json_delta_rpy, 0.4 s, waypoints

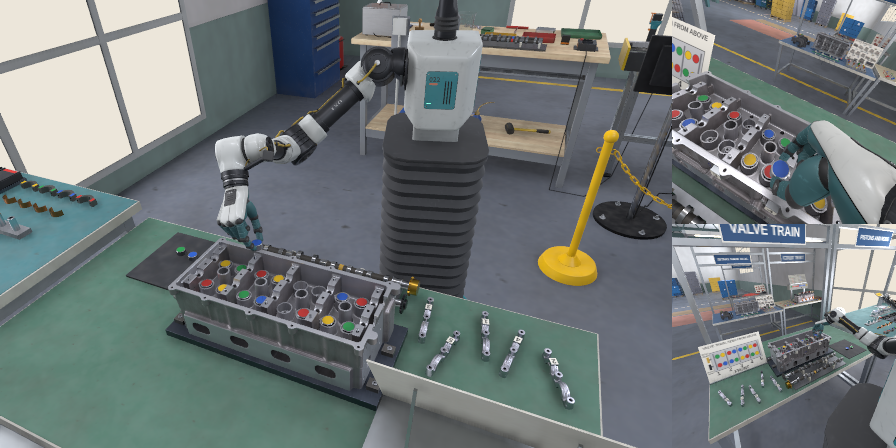R 553 -425 200, 5 37 -93, 99 -12 1, 12, tips 15 29 124, 15 65 125, 7 45 63, -10 42 56, -22 42 51. Base. Camera 1386 -73 853, -81 -15 -57, -17 99 -3

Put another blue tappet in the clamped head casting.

{"arm": {"position": {"x": 54.9, "y": 152.6, "z": -15.3}, "rotation": {"roll": 0.2, "pitch": 0.2, "yaw": 18.1}, "grip": 0.00, "thumb": {"thumb_x": 2.0, "thumb_y": 18.9, "thumb_z": -6.0}, "index": {"index_x": 3.0, "index_y": -18.6, "index_z": -6.0}, "middle": {"middle_x": 0.0, "middle_y": 0.0, "middle_z": -0.1}, "ring": {"ring_x": -0.5, "ring_y": -0.5, "ring_z": 0.5}, "little": {"little_x": 0.4, "little_y": 0.1, "little_z": 0.1}}, "base": {"forward": 0.0, "left": 0.2, "turn_left": 0.0}}
